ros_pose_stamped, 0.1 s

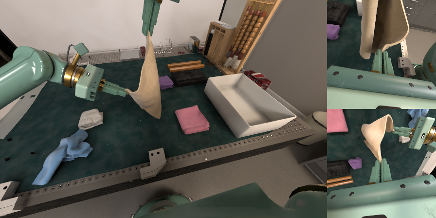R 531 -55 1202, 14 28 -95, -25 94 24, 3. L 493 56 1035, -7 -84 -54, -100 8 0, 2. Base. Camera 175 -17 1289, 63 -15 -76, -23 -97 0
right_pose: {position: {x: 0.5313, y: -0.0553, z: 1.2024}, orientation: {x: -0.118, y: 0.980, z: 0.134, w: 0.086}}
right_gripper: {position: 0.0026}
left_pose: {position: {x: 0.4933, y: 0.0557, z: 1.0346}, orientation: {x: 0.594, y: -0.644, z: 0.327, w: 0.353}}
left_gripper: {position: 0.0024}
base: {forward: 0.0000, left: 0.0000, turn_left: 0.000}

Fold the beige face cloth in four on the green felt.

right_pose: {position: {x: 0.5269, y: -0.0600, z: 1.1997}, orientation: {x: -0.047, y: 0.987, z: 0.136, w: 0.075}}
right_gripper: {position: 0.0004}
left_pose: {position: {x: 0.4911, y: 0.0615, z: 1.0445}, orientation: {x: 0.602, y: -0.654, z: 0.315, w: 0.333}}
left_gripper: {position: 0.0003}
base: {forward: 0.0000, left: 0.0002, turn_left: 0.000}
